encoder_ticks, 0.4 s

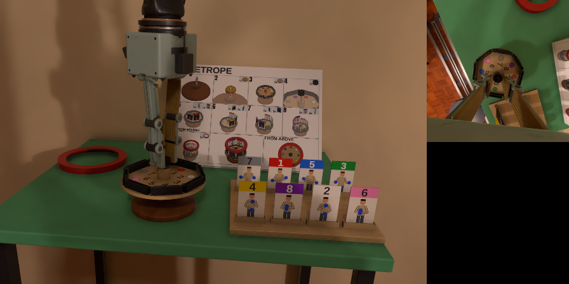R joints -42 50 95 0 35 -20, 642 561 121, 0 0 -100, 89 -46 0, 27. Torso joints 163. Camera -74 413 377, 95 6 -30, 7 -100 3
1565,2611,3134,2049,2447,1816,27,163

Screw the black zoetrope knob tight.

1565,2612,3134,2049,2446,2176,25,163
